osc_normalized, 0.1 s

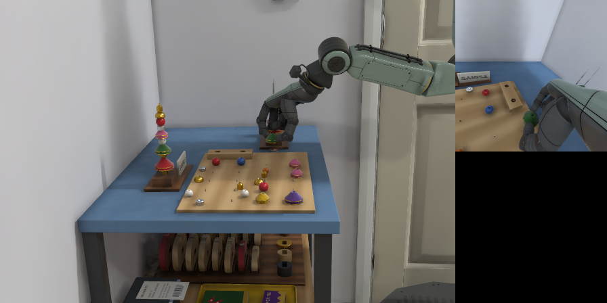R 516 94 809, 20 24 -95, 76 -65 0, 17, tips 22 31 129, 23 79 131, 8 54 76, -13 51 68. Base. Camera 276 1308 1155, 27 -92 -29, -96 -27 -4

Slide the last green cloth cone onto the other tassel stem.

[0.002, -0.023, 0.053, 0.000, 0.000, 0.014, 0.98, 0.000, 0.000, 0.000, 0.000, 0.000, 0.000, 0.000, 0.000, 0.000, 0.000, 0.000, 0.000, 0.000, 0.000, 0.000]
